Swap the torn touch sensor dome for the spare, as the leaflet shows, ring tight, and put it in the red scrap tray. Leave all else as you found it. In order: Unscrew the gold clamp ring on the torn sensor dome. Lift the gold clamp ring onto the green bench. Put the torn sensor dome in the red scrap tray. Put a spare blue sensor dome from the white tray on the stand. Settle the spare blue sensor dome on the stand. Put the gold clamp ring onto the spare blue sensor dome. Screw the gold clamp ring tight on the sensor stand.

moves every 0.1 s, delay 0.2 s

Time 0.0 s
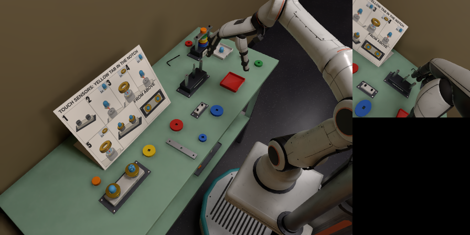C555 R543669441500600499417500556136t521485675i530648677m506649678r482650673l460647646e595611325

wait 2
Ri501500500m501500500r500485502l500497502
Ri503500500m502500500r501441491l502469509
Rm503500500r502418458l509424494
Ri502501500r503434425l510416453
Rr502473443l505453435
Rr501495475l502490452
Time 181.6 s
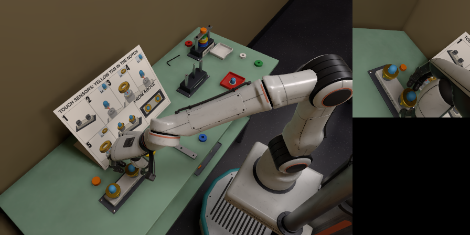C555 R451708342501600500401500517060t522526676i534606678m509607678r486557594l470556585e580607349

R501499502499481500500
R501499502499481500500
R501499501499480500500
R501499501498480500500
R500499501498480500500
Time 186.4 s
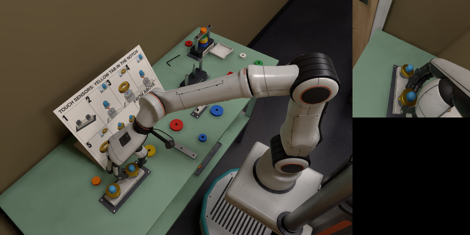C555 R450708342501600499411500455041t521535676i534597678m509598678r486561579l469559572e574608352

R504501503506521501500
R505502504508520500500
R505502504505523499500
R504501502500530499500t498514497i498487498m499488497
R502501500496537501500
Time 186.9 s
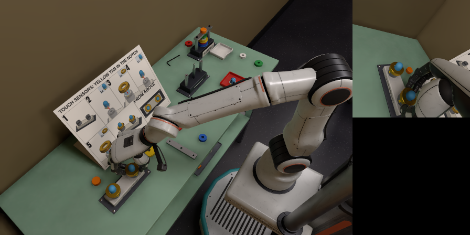C555 R451708343500600503400500498041t524536676i534599678m509598678r486561579l469559572e581607350

R502502500496537501500
R502502501499533500500
R502502501501529499500
R503502500501528498500
R503502501501529498500t498517496i499490497m500490497
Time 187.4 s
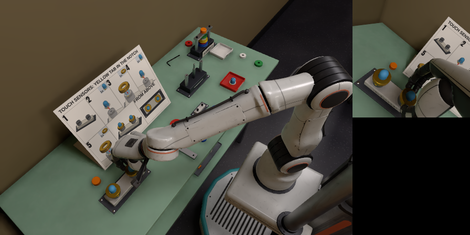C555 R451708342498600498417500556041t523535676i534598679m509597678r486561579l469559572e577608347

R503502500501529498500
R503502500500528498500
R503502500500529498500
R503502500500528498500
R503502500500528499500
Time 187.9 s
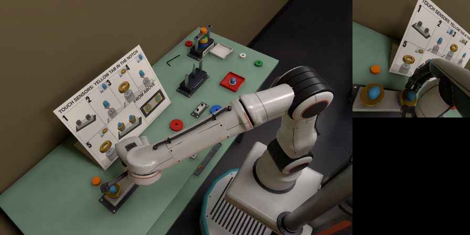C555 R451708342498600499457500590041t522534676i535597678m509597678r486561579l469559572e564611342

R503502500500529499500
R503502500500529498500
R503502500500528498500
R503502500500528499500
R503502500499526499500
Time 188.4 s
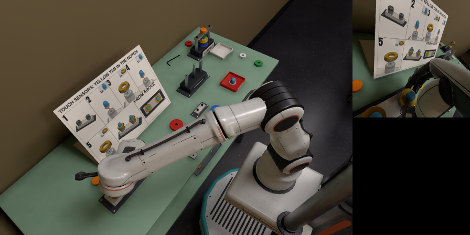C555 R451708342498600500514500599041t522534676i535596678m509596678r486561579l469559572e546619337

R503502500499521499500
R503502500499514499500
hold
R503501499
Ri498493498m500492497
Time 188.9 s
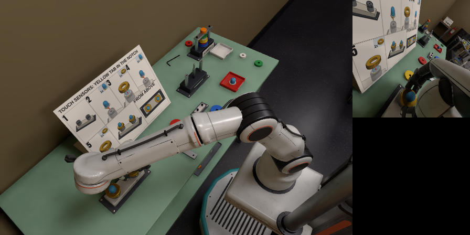C555 R451708342498600500548501587041t521533676i535596678m509596678r486561579l469559572e538625336

hold
hold
R501499500500500500500
hold
R502499500
hold
R501499500
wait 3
Rt501514497i499494499m499493498
Rt500505499i500498499m500498499
Rt500499500i500501500m500501500
Rt500499500i500501500
Rt500498500i500502500m500501500
Rt500498500i500502500m500502500
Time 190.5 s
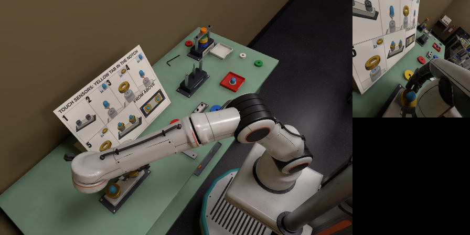C555 R451708342499600500548501587046t521531676i534598678m509599678r486561579l469559572e537625336

Rt500495500i500506500m500507500r500499502l500499502
Rt500495500i500507500m500508500r500496504
Rr500498508l501497507
Rt500499500m500502500r500499506l501498505
Rr500500504
Rr500500503l500500502
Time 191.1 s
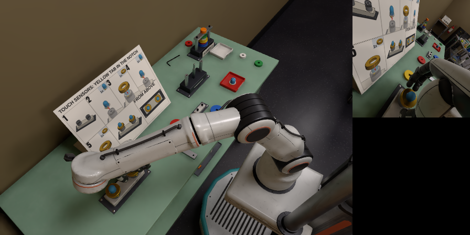C555 R451708341499600500548501587059t521526676i534606678m509607678r486558586l469556578e537625336

Rr500500503l501500502
Rr500500503l501500502
R502499501500499500500r500500503l501500502
R503500500500495500500r500500503l500500503
R504501499500490500500
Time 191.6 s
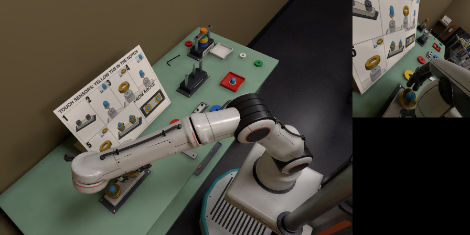C555 R451708342499600500548501588059t521526676i534606678m509607678r486557591l470556581e537625336

R503501499500483500500l500500502
R502500500500476500500
R501498500500470500500
R501497500500466501500
R502498500500463501500
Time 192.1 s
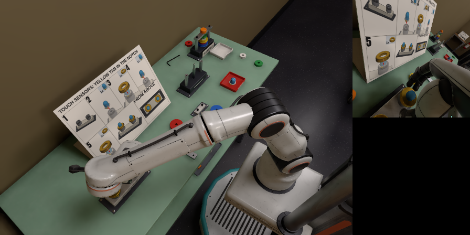C555 R451709342500600499513501599059t521526676i534606678m509607678r486558594l470556584e547619337

R502498501500462501500
R501498500500463501500
R501498500500463501500
R502498500500463502500
R502498501499462502500
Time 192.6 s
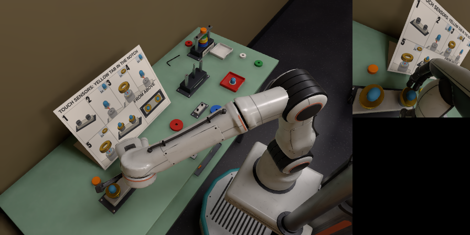C555 R451709342501600499452501588059t521526676i534606678m509607678r486558594l470556584e562612342

R502498501499463501500
R501498502500465501500
R501498501499470502500
R501498501499476502500
R501498502499479501500
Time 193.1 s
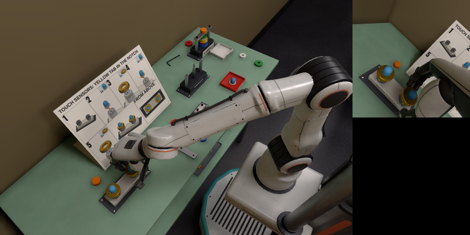C555 R451709342501600500407501537059t521526676i534606678m509607678r486558594l470556584e578608348

R500498502499480501500
R500499502499480501500
R501499502499481500500
R501499502499482500500
R501499501499481500500
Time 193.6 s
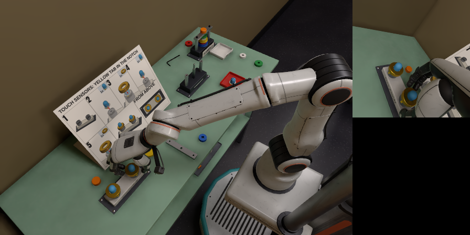C555 R451709342500600500400500498059t521526676i534606678m509607678r486558594l470556584e581607350

R500499501499480500500
R500499501499480500500
R500499501498479500500
R500498500498476500500
R501498500499473500500
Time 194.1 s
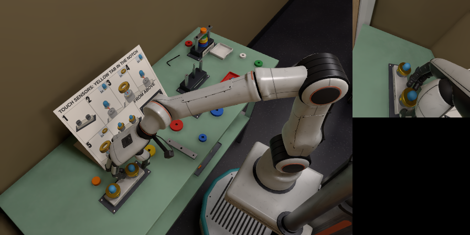C555 R451709342501600501407501462059t521526676i534606678m509607678r486558594l470556584e577608351

R501499501499470500500
R500500501499466499500
R500500501499465499500
R500499501499470499500
R501499501499475499500
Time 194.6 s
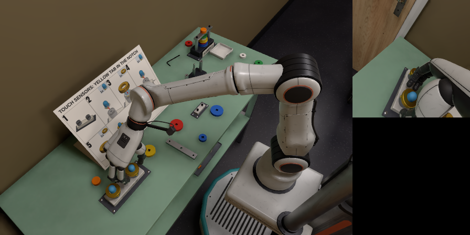C555 R450709342500600501442501418059t521526676i534606678m509607678r486558594l470556584e565610354

R501499500499481499500
R501499500499488498500
R501499501499495498500
hold
hold
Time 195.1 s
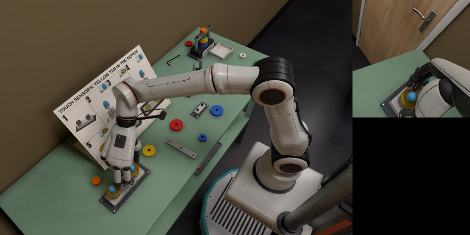C555 R450709341500600500475500403059t521526676i534606678m509607678r486558594l470556584e553615357

R502499500500500500500
Rt500504500i499496500m500496500
Rt500505500m500495500
Ri500496500m500495500
Rt500504500i500497500m500495500
Ri500497500m500495500
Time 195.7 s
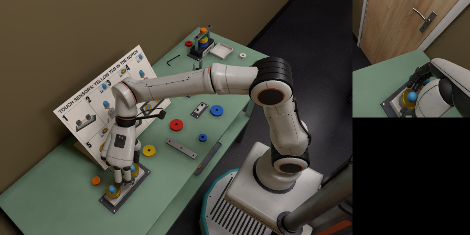C555 R450709342501600500476500403051t521530676i533602678m509603678r486558594l470556584e552616357

Rt500503500i500497500m500495500
Rt500499500i500497500m500501500
Ri500497501m500501500
Ri500497501
Ri500495500
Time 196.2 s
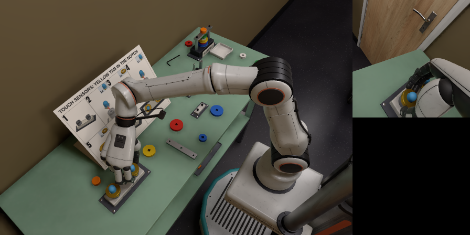C555 R450709342501600500476500403046t521531677i533598678m509599678r486558594l470556584e552616357

Rt500503499i500498499m500498499
Rt501510498i499495498m500495498r500500497l501500498
Rt501517497i499492498m500492498r500500496l501500496
Rt501518497i499490498m500491498r500500496
Rr499500496l501501496
Rt501517496m499491497r499500496l501501497
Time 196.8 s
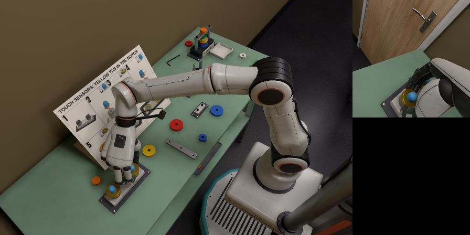C555 R450709342501600500476500403042t521534676i534595678m509598677r486557591l470556582e552616357

Rr500501496l501501497
Rr500501496l500501497
hold
R501499500500502500500r500501496l500501497
R501500500500508500500
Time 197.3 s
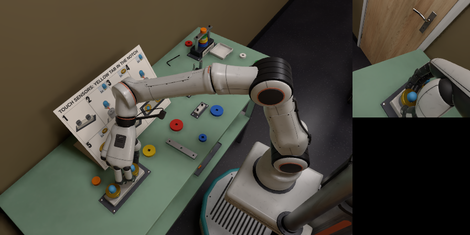C555 R450709342501600500476500403041t521534676i534595678m508598678r486558585l470558577e552616357

R501500500500514500500r499501497l500501497
R501500501500521501500
R501500501500527501500r499502499
R502500501500528501500
R502500501500528501500
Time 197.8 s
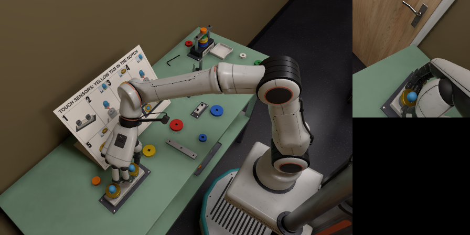C555 R450709342501600500457500410040t521534676i534595678m508597677r486559580l469559573e557613356

R502500501501528501500
R502500501501528501500
R503500502501528501500
R503500502501528501500
R503501501501527500500t502516497i498489497r500501499
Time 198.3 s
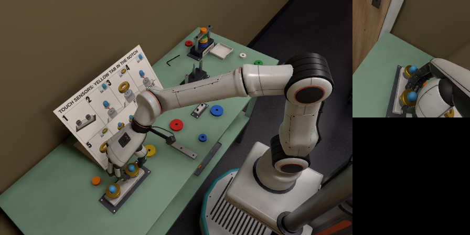C555 R450709342501600499417500445040t521535676i534595678m508598677r485560580l469559572e571609352

R504501502503525500500
R505502504507521501500
R505502505508519500500
R505502504506523499500t498513497i497485496
R505502503501529499500
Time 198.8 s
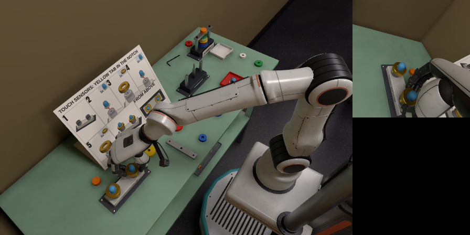C555 R451709342499600503400500493040t524537676i535598678m508599678r486561579l469559572e581607350

R503501501496538500500t496512497i497486497m501489497
R502502501496539501500
R503502501499534500500i497484496
R503502501501530499500
R504502501501529499500
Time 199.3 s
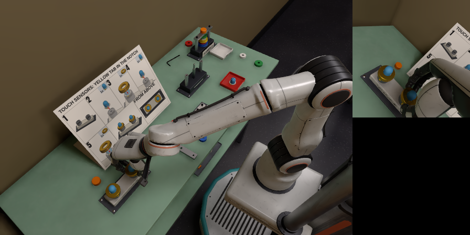C555 R451709342499600498413500550040t523537676i535598678m509599678r486561579l469559572e577608347

R504502501501529498500
R504503501501528498500
R504503501501528498500
R505502501500529498500t498515497i497487497m500491497
R505502500500529498500
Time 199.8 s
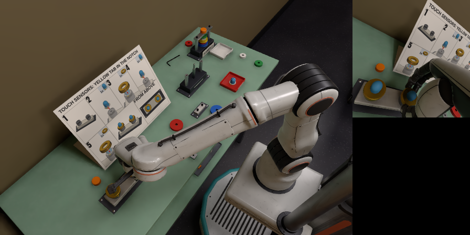C555 R451709342498600499451500587040t523536676i535597678m509598678r486561579l469559572e565611342

R505503500500529498500
R505503500500529498500
R505502500500528498500
R505502499500528498500
R505502499499528498500
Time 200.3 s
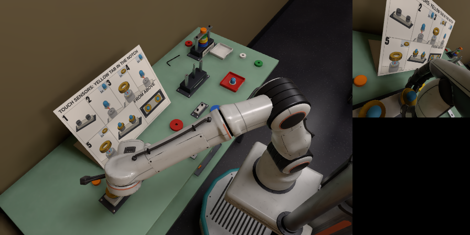C555 R451709342497600500497500600040t523535676i535596678m509597677r486561579l469559572e553616338

R505502499499527498500
R505503499500522498500
R505502498500514498500t497517496i498489497m500493498
R505502498499507498500
R505502498499502499500
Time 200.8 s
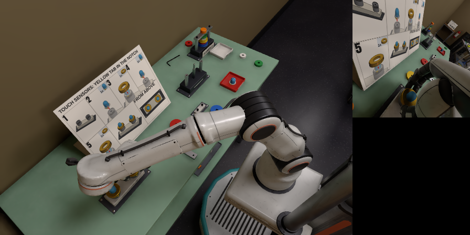C555 R451709342498600501546500589040t523534677i534595678m509597677r486561579l469559572e538625336

hold
hold
R501499500500500500500
hold
hold
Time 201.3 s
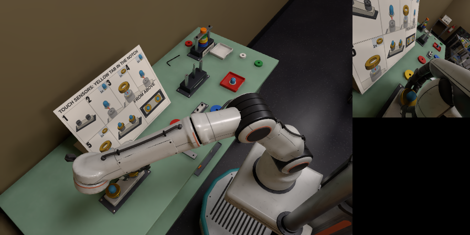C555 R451709342498600500548501587040t523534677i535595678m509597677r486561579l469559572e538625336

hold
R501499500500500500500
hold
hold
hold
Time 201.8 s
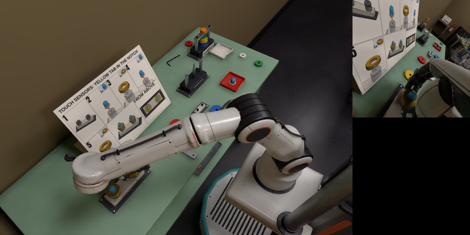C555 R450709342497600500549501587040t520535676i535595678m509597677r486561579l469559572e538625336

Rt500514497i498492498m500494498
Rt500505499i499497499m500498499
Rt500499500i500501500m500501500r501500500l499500500
Rt500499500i500501500m500501500
Rt500498500i500501500m500501500
Rt500498500i500502500m500502500
Rt500495500i500506500m500505500r499499501l501499501
Rt500494500i499510500m500508500r499500505l501500504
Rt501496500i499507500m500505500r499498505l501499505
Rt501498500r500497509l502497508
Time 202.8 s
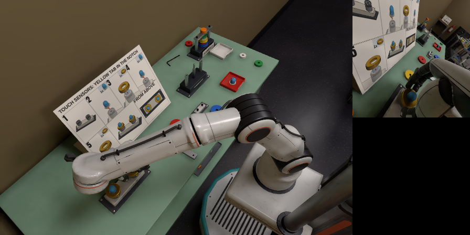C555 R450709342498600500549501587055t520528676i535604678m509605678r486560581l468559574e537625336

Rr500498507
Rr500501505l500500504
Rr500500503l500500503
hold
Rr500499502
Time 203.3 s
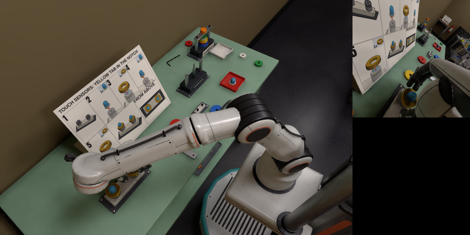C555 R450709342498600500549501587059t521526676i534607678m509607678r486558592l469556583e537625336

R503500500500495499500l501500501
R506502498500490498500
R505501498500483499500
R503499499500477500500
R502498500500471501500
R501498501500466501500
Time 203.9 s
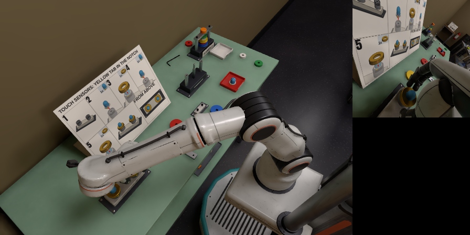C555 R452710341500600500535500594059t521526676i534607678m509607678r486557593l470556584e541623336

R501498500500463501500
R501498500500462501500
R502498500500463501500
R502497501500463501500
R501498501500463501500
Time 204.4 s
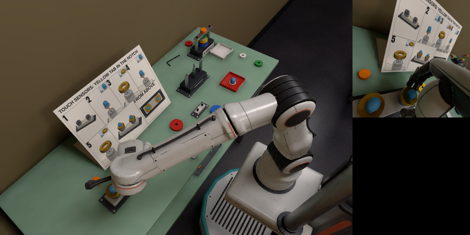C555 R452710341500600500473500596059t521526676i534607678m509607678r486557593l470556584e558613340

R501498501499463501500
R501498501499463501500
R501497501499464502500
R501498501499469502500
R501498502499476501500
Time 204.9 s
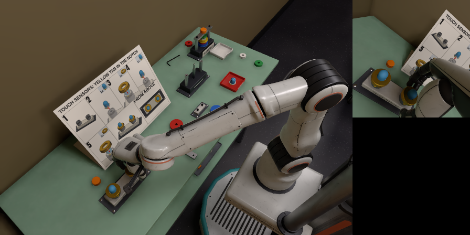C555 R452710342501600500413501550059t521526676i534607678m509607678r486557593l470556584e578608348

R501498502499479501500
R501498502499480501500
R501498502499481501500
R500499502499481501500
R500499502499481501500
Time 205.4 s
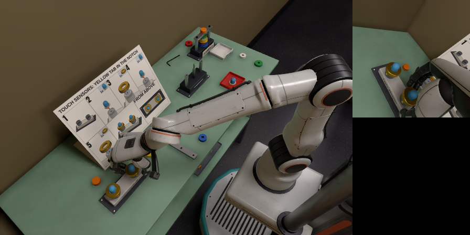C555 R451709342501600500401501511059t521526676i534607678m509607678r486557593l470556584e581607349

R500499501499482500500
R501498501499481500500
R501498501499480500500
R500499501499479500500
R500499500499477500500
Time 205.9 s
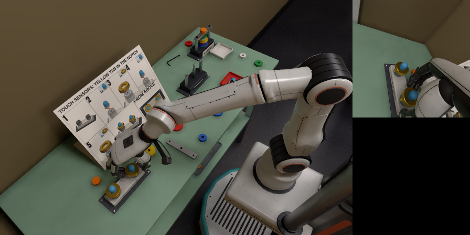C555 R451709342500600500403500475059t521526676i534607678m509607678r486557593l470556584e579608350

R500498501498474500500
R500499501498471499500
R500499501499467499500
R501499500499465499500
R501499501499469499500
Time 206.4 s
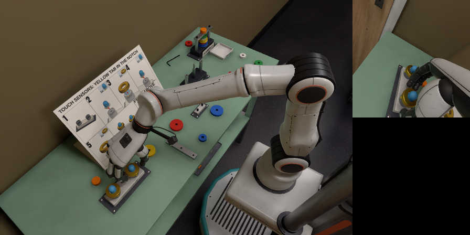C555 R451709342500600500425500434059t521526676i534607678m509607678r486557593l470556584e569609353

R501499501499473499500
R501499501499480499500
R500499501499486499500
R501499501499493499500
hold
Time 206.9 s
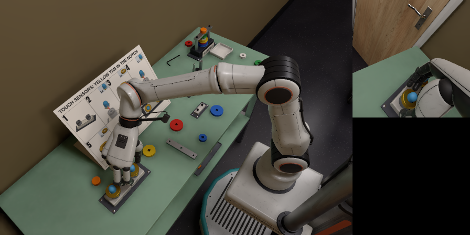C555 R451709342499600501469500405059t521526676i534607678m509607678r486557593l470556584e555614356

hold
R501499500
Rt500503500i500497500m500498500
Rt500505500i500495500m500495500
Ri500495500
Rt500504500i500495500m500496500
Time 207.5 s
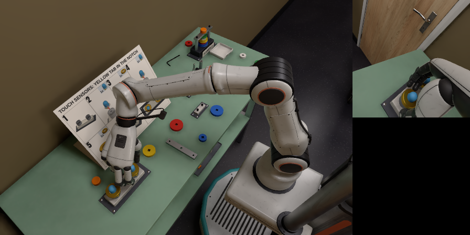C555 R451709342500600500475500403058t521527676i534606678m509606678r486557593l470556584e552615357

Rt500504500i500495500m500496500
Ri500495500m500496500
Rt500499500i500495500m500496500
Ri500495500m500501500
Rt500504499i500499499m500499499
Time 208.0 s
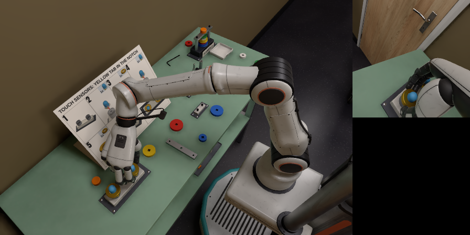C555 R451709342500600500475500403044t521533677i534597678m509599678r486557593l470556584e552615357

Rt501512498i499496498m500495498r500500497l500500497
Rt501518497i499492498m500492498r500500496l501500496
Rt501518496i499490498m499491498r500500496
Rr500500496l501501496
Rt501518496m500491497r500500496
Rr500501496l500501497
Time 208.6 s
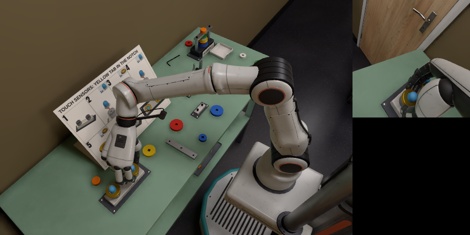C555 R451709342500600500475500403041t521535676i534595678m509598677r486557590l470556581e552615357

Rr500501496l500501497
hold
R501499500500501500500r500501496l500501497
R501499500500505500500
R501500500500512500500
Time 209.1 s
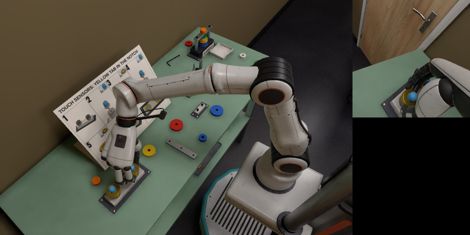C555 R451709342500600500475500403040t522535676i534595678m509598677r486558584l470558576e552615357

R501500501500520500500i498491498r499502498l500501498
R502500501500525501500
R502500501500527501500
R502500501501528501500
R502500502501528501500
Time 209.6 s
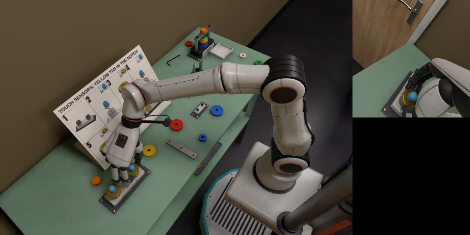C555 R451709341501600499450500414040t521535676i534595678m509598677r486560580l469559572e560612355

R503500502501528501500
R503501502501528501500
R503501502501528501500
R503501502501528500500
R503501503503526500500t502515497i498488497m499488497r500501500
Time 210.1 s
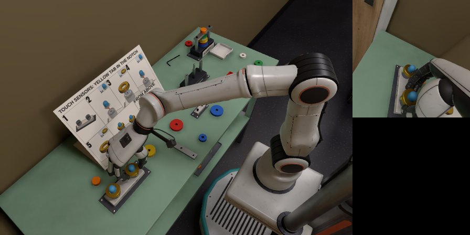C555 R451709342501600499413500451040t521536676i534596678m510599677r486560579l469559572e574608352

R504502504506522501500
R506502505508520500500
R507502506507521499500
R506502505503527499500t497513497i498486497
R504502502497535500500t497515496i498487497m499489497
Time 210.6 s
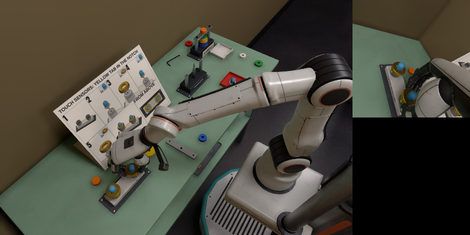C555 R451709342500600503400500494040t525538676i534599679m509600678r486561580l469559572e581607350

R503502501495539501500
R503502502497536500500
R504503502500531499500
R504503502501529498500
R504503502501529498500
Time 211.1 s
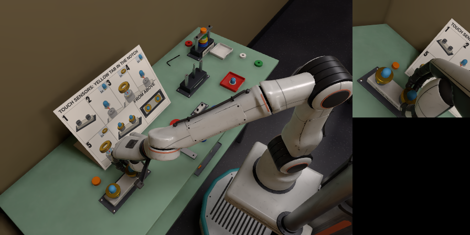C555 R451709342498600498414500552040t525538676i535599679m509600678r486561580l469559572e578608348

R504502502501529498500
R505503502501528497500
R505503502500528497500
R505503501500529498500
R506502501500529498500
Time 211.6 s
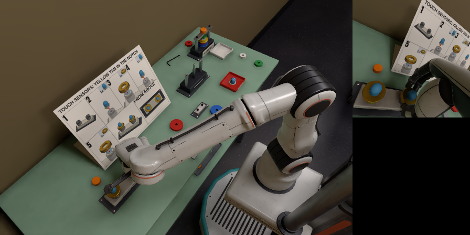C555 R451709341498600499457500590040t526537676i535599678m509599678r486561580l469559572e563611342

R506503501500529498500
R506503501500529498500
R506502500500529497500
R505502500499529497500
R505503500499527498500
